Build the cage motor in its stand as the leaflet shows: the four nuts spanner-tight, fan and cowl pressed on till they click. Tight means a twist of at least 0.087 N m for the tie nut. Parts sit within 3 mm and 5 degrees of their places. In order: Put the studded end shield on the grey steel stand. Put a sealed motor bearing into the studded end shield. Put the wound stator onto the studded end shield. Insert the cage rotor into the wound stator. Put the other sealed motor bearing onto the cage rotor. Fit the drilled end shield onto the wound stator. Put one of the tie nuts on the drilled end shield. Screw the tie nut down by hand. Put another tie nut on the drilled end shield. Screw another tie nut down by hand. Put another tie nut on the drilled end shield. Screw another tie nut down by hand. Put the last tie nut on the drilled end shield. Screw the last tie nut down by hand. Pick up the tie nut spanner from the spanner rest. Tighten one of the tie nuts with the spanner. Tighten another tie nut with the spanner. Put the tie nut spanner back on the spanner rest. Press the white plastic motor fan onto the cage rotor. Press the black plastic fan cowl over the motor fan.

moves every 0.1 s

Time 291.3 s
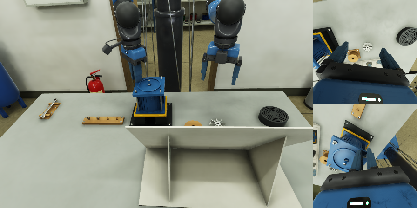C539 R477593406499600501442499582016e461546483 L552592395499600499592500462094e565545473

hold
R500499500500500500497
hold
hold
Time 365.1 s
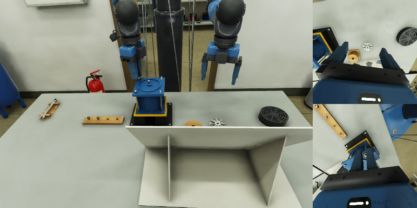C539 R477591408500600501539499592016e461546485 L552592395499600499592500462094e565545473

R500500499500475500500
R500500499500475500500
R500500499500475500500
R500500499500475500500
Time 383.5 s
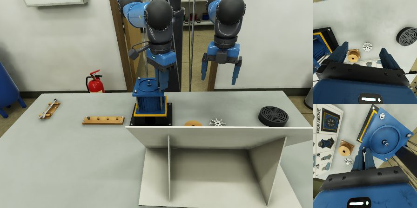C539 R501590385500600500443499582009e473539460 L552592395499600499592500462094e565545473

R500502500500500500500
hold
R500501500
R500502500
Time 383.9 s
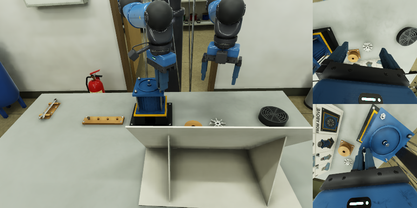C539 R501590385500600501442499582009e473539460 L552592395499600499592500462094e565545473

hold
R500501499
hold
hold
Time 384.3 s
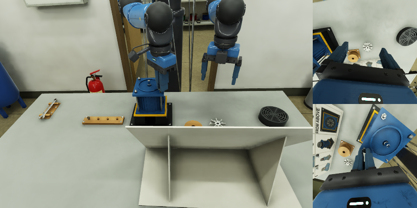C539 R501591385500600501442499582009e473539459 L552592395499600499592500462094e565545473

hold
R501500501
hold
R501500501
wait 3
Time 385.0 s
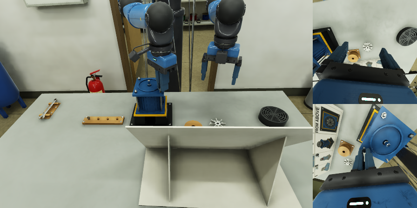C539 R502591385500600501442499582009e473539460 L552592395499600499592500462094e565545473

hold
R500500500
R500501500
R500501500
R500501500
R500502500
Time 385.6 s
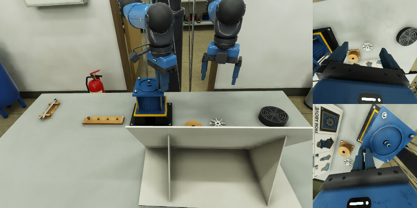C539 R502592385500600501442499582009e473539459 L552592395499600499592500462094e565545473

hold
hold
hold
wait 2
R500501501
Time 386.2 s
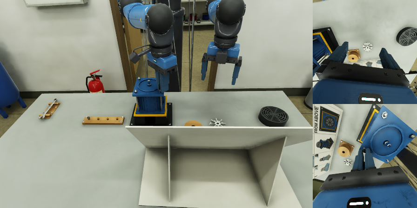C539 R502592385500600501442499582009e473539459 L552592395499600499592500462094e565545473

hold
R499502500
hold
R500501500
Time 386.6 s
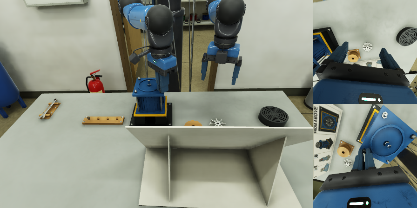C539 R502593385500600501442499582009e473539460 L552592395499600499592500462094e565545473

R500501501
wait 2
R500500500
R500500499500501500500
R500500499500505500500
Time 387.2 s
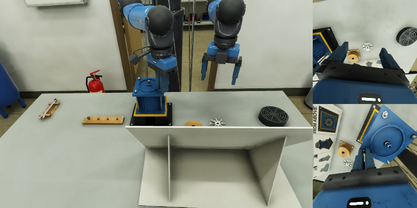C539 R502593385500600501443499582009e473539460 L552592395499600499592500462094e565545473

R500500499500511500500
R500499499500517500500
R500498498500521500500
R501498498500523500500
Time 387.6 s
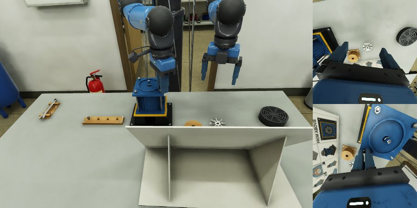C539 R502594385500600501464499593009e473539459 L552592395499600499592500462094e565545473

R501498498500524500500
R501498498500524500500
R500498499500524500500
R500499499500524500500
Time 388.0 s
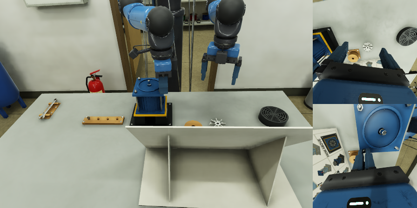C539 R502594384500600501500499600009e473538458 L552592395499600499592500462094e565545473

R499499499500524501500
R499499499500524501500
R499499499500524500500
R499499499500523500500
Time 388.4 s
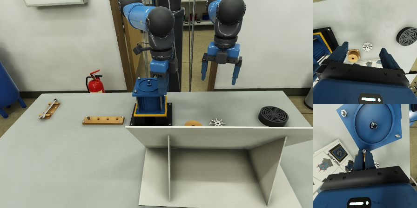C539 R502594383500600501537499593009e473538457 L552592395499600499592500462094e565545473

R498500499500523500500
R498500499500524500500
R498500499500524500500
R498500500500524500500
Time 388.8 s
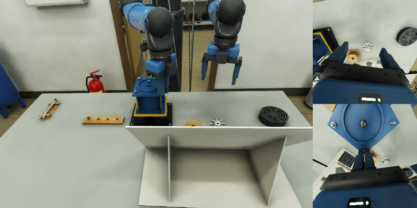C539 R502594382501600500568499574009e473538457 L552592395499600499592500462094e565545473

R498499500500524500500
R498499501500524500500
R498499501500524500500
R499499501500523500500
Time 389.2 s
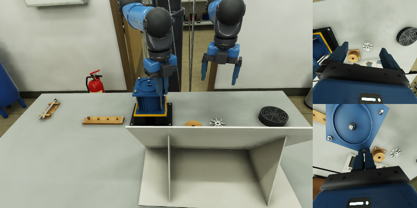C539 R501594381501600500590499544009e473538457 L552592395499600499592500462094e565545473

R499499502500523500500
R499499502501524500500
R499499502501524500500
R499499502500524500500
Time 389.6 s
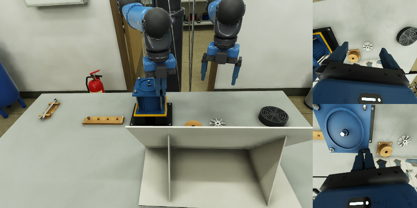C539 R500594381501600500600499509009e473538456 L552592395499600499592500462094e565545473

R499499503500524500500
R499499503500524500500
R499499503501524500500
R499499503501524500500
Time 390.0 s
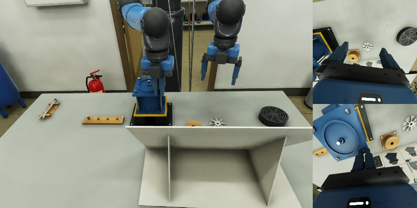C539 R499594381501600499597499477009e472538457 L552592395499600499592500462094e565545473

R500499503500524500500
R500499503500524500500
R500499503501524500500
R501500503501524500500
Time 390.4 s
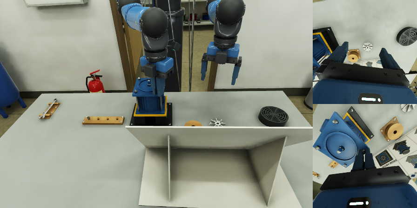C539 R498594382500600499579499439009e472538457 L552592395499600499592500462094e565545473

R501500503500523500500
R501500502500518500500
R502500502500513500500
R502500501500507499500
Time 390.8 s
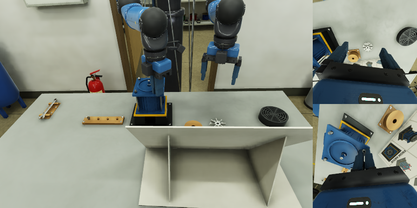C539 R497594382500600499561499421009e472538458 L552592395499600499592500462094e565545473

hold
hold
hold
R503500501500499500506
hold
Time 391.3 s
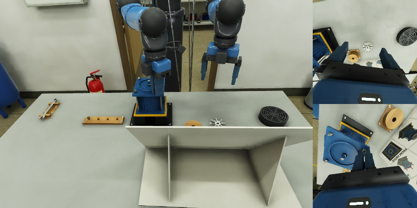C539 R497594382500600499557499418009e472539458 L552592395499600499592500462094e565545473

hold
hold
hold
hold
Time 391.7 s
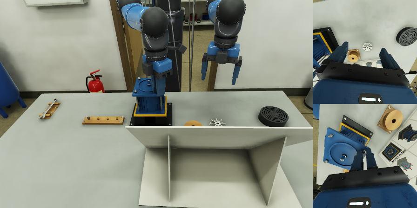C539 R498594382500600499558499418015e472539458 L552592395499600499592500462094e565545473

R500499500
R499496501
R499493501500499500500
R500492500500497500500
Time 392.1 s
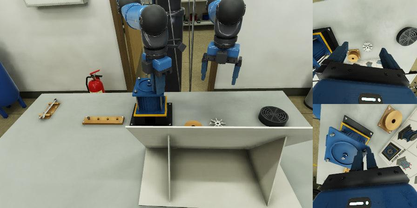C539 R498592383500600499559499419015e472539458 L552592395499600499592500462094e565545473

R501493500500494500500
R501496500500491500500
R501499499500486500500
R501500499500479500500
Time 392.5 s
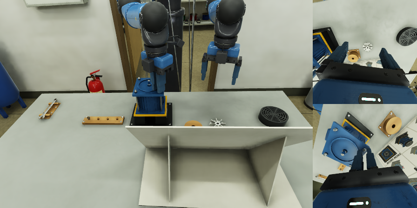C539 R498590382500600499573499431015e472538458 L552592395499600499592500462094e565545473

R501500499500476500500
R502501499500475500500
R502501499500475500500
R502500500500475500500
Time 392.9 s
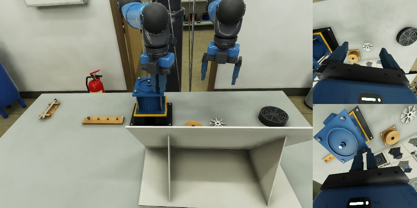C539 R499591382501600499591499459015e472538457 L552592395499600499592500462094e565545473

R502499500500475500500
R502500500500476500500
R502500500500476500500
R502500500500475500500
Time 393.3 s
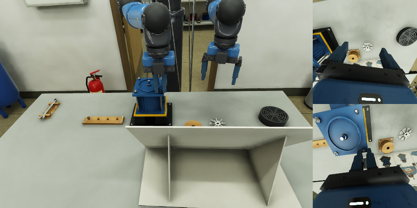C539 R500591382501600500600499501015e473538457 L552592395499600499592500462094e565545473

R501500500500475500500
R501500501500475500500
R501499502500475500500
R501499502500475500500
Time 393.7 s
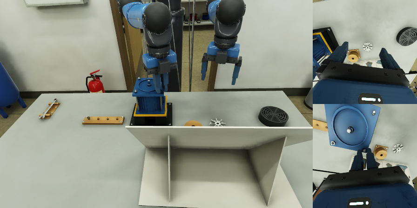C539 R501591382501600500592499539015e473538457 L552592395499600499592500462094e565545473

R501500501500475500500
R502500500500475500500
R502499501500475500500
R501499501500476500500
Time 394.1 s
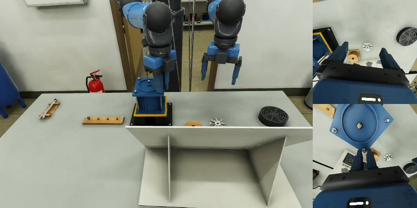C539 R501591383501600501570499571015e473538457 L552592395499600499592500462094e565545473

R501500502500476500500
R502500502500475500500
R502499502500475500500
R501499502500475500500
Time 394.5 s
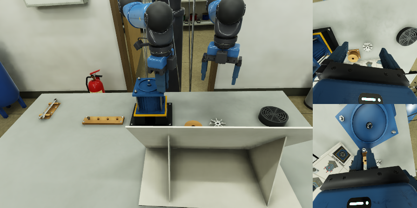C539 R502590383501600501539499592015e473538458 L552592395499600499592500462094e565545473

R501500502500475500500
R501500502500475500500
R500500502500475500500
R500500502500475500500
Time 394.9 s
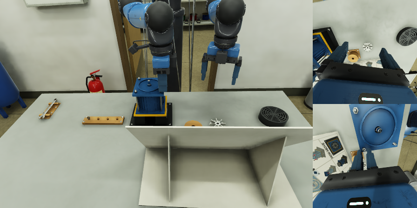C539 R502591384500600501506499600015e473538458 L552592395499600499592500462094e565545473

R500500502499475500500
R500499502499476500500
R500500502500476500500
R499500502500475500500
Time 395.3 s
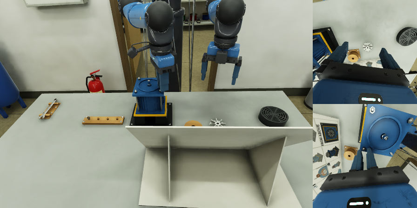C539 R502591385500600501464499593015e473539459 L552592395499600499592500462094e565545473

R499500502500478500500
R499500501500483500500
R499501501500489500500
R500503500500494500500
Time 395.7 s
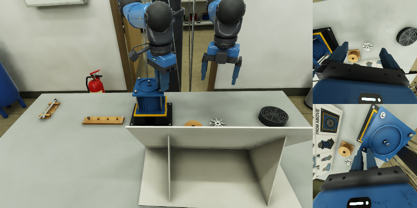C539 R501591385500600500443500582015e473539460 L552592395499600499592500462094e565545473

R500505500
R500505500
R499504501
hold
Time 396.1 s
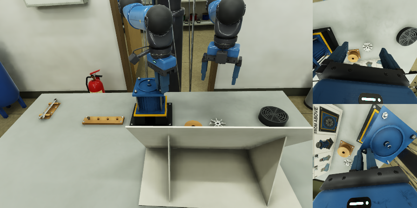C539 R501593385500600500442500582015e473539460 L552592395499600499592500462094e565545473

R500500501
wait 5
R500500501500500500497
hold
hold
R499501500500500500496
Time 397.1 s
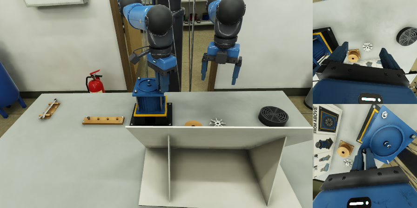C539 R502593385500600500442500582011e473539460 L552592395499600499592500462094e565545473

hold
R500500500500500500497
hold
hold
hold
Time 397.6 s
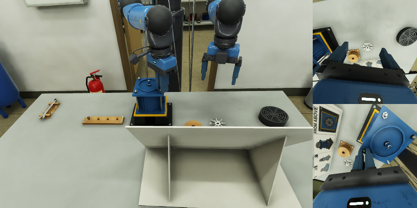C539 R501593385500600500442500582009e473539460 L552592395499600499592500462094e565545473

hold
R500499500500505500500
R500500499500511500500
R500500499500517500500
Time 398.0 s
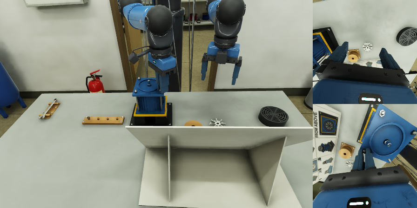C539 R502593385500600500452500588009e473539460 L552592395499600499592500462094e565545473

R500499499500522500500
R500499499500524500500
R500499499500524500500
R500499499500524500500
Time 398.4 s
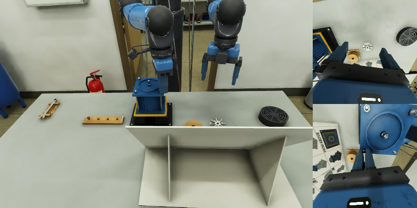C539 R502593384500600500486500599009e473539459 L552592395499600499592500462094e565545473

R500499499500524500500
R500499499501524500500
R500499500501524500500
R500499500500524500500
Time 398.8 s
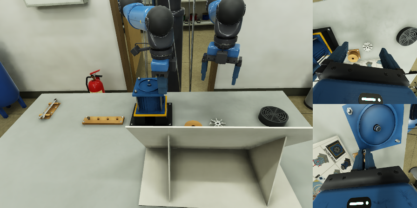C539 R502593383500600501524499597009e473538458 L552592395499600499592500462094e565545473

R500499500500523500500
R500499500500523500500
R500500500500524500500
R500500500501524500500
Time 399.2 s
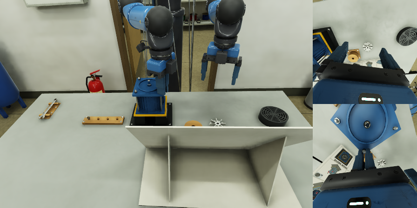C539 R502593382501600500557500582009e473538458 L552592395499600499592500462094e565545473

R499500500501524500500
R499500501500524500500
R499500501500524500500
R499500501501524500500
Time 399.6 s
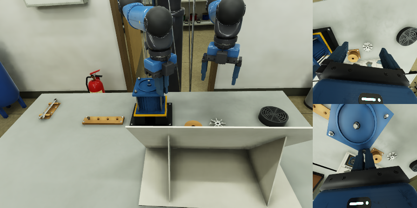C539 R501593382500600500583500556009e473538457 L552592395499600499592500462094e565545473

R499500501501524500500
R499500501500523500500
R499499501500523500500
R499499502500524500500
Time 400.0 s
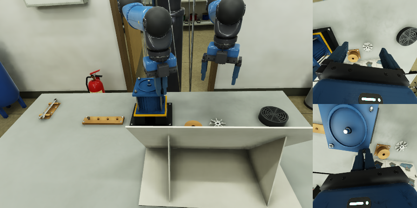C539 R500593381500600500596500527009e473538457 L552592395499600499592500462094e565545473

R499499502500524500500
R499499502501524500500
R498499502501524499500
R499499502500524499500
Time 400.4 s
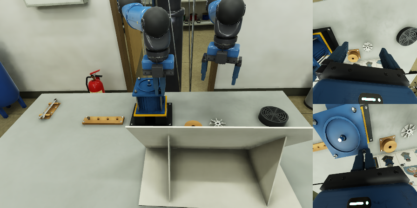C539 R499593381501600500599499486009e473538457 L552592395499600499592500462094e565545473

R499499502500524500500
R499499502500523500500
R499499502500523500500
R499499503501524500500
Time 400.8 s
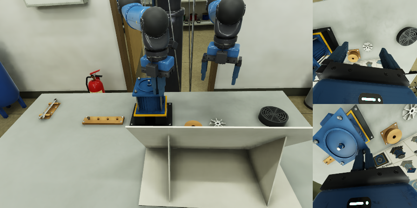C539 R498593382500600499587499451009e472538457 L552592395499600499592500462094e565545473

R500499503501524500500
R500499503500524499500
R500499503500523499500
R500499502500518500500
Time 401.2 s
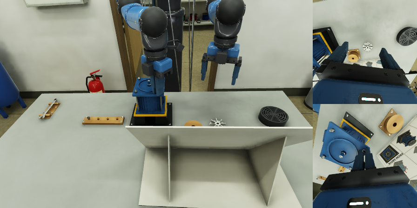C539 R498593382500600499565499424009e472539458 L552592395499600499592500462094e565545473

R501499502500513500500
R501499501500507500500
R502499501
hold
hold
